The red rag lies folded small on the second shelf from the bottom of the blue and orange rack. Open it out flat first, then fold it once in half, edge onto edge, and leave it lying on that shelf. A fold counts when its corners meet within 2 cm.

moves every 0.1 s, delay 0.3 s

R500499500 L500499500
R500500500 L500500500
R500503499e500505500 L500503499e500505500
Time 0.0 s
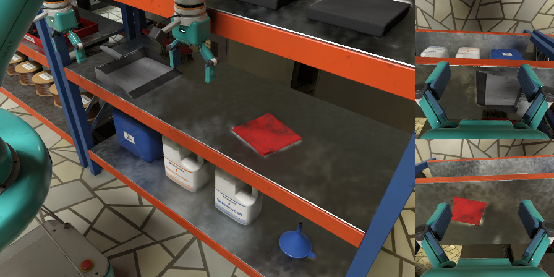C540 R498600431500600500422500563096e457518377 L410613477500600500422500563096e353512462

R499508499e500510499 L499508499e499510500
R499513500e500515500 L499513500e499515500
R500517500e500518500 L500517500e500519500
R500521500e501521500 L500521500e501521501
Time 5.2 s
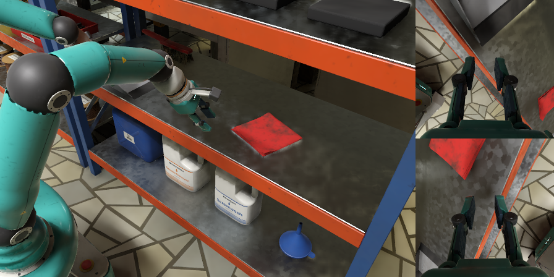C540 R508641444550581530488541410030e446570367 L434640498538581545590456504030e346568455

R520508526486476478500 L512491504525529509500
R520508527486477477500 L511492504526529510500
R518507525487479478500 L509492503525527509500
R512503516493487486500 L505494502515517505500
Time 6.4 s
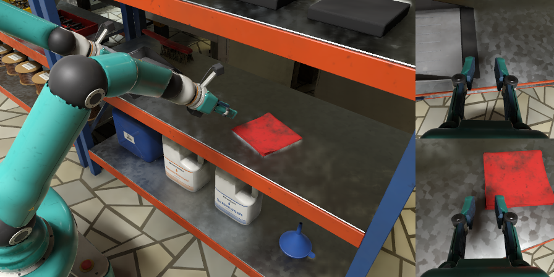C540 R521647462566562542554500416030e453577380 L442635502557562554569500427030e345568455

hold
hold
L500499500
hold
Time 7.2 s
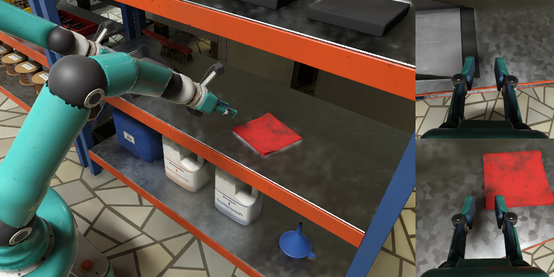C540 R521647461566562543554500416030e453577380 L442634502557562554569500427030e345568455

R508517503
R503512501
R501507500
hold
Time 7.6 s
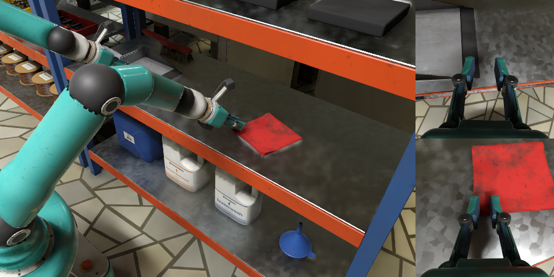C540 R529659461567562541553500415016e460584384 L442634502557562554569500427030e345568455

hold
hold
R500502500
R500503500
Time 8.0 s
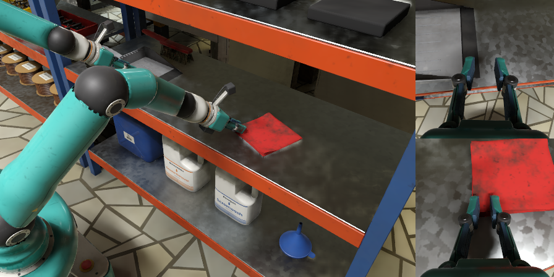C540 R529661461567561541553500415016e461585385 L442634502557562554569500427030e345568455

hold
hold
R500503499500500501492
R500503499500500501492
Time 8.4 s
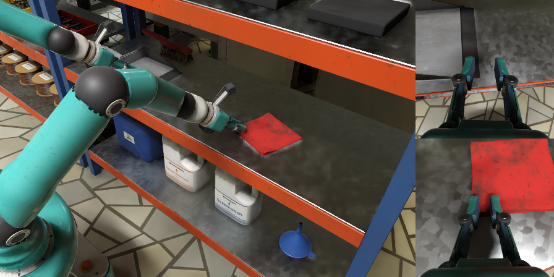C540 R529661461567561542553500415016e461585385 L442634502557562554569500427030e345568455

R500503500500500501492
hold
R499503500
hold
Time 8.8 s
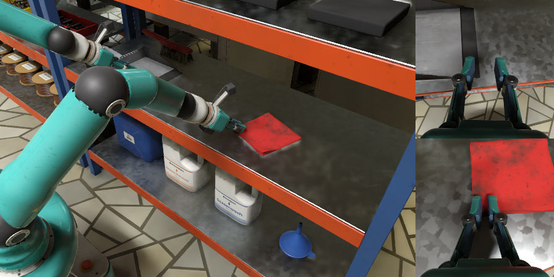C540 R529661461567561542553500415006e461585385 L442634502557562554569500427030e345568455

hold
hold
hold
hold
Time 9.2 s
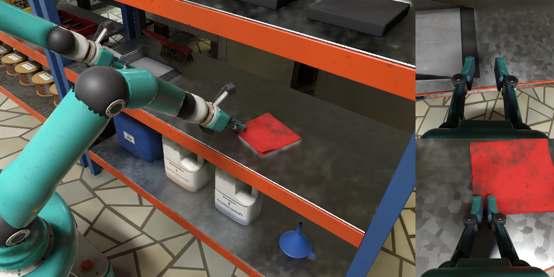C540 R529661461567561542553501415006e461585385 L442634502557562554569500427030e345568455

hold
hold
hold
hold
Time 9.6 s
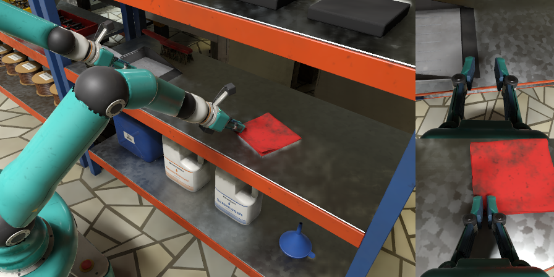C540 R529661461567561542553500415006e461585385 L442634502557562554569500427030e345568455

hold
hold
hold
hold
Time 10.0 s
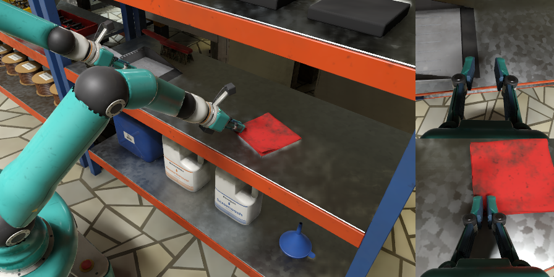C540 R529661461567561542553500415006e461585385 L442634502557562554569500427030e345568455

hold
hold
hold
hold
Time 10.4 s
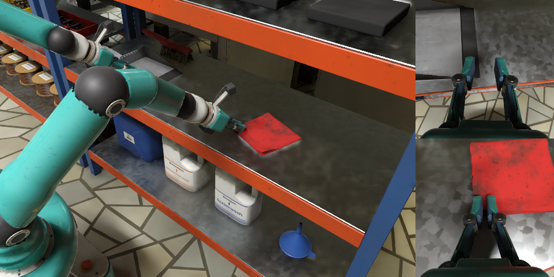C540 R529661461567561542553500415006e461585385 L442634502557562554569500427030e345568455

hold
hold
hold
hold
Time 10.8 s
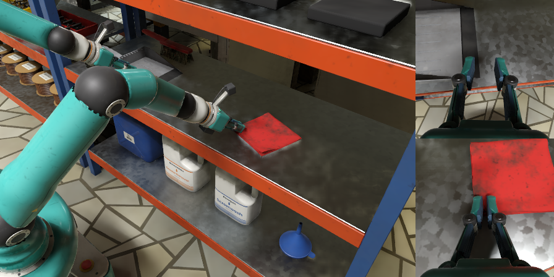C540 R529661461567561542553500415006e461585385 L442634502557562554569500427030e345568455

hold
hold
hold
hold
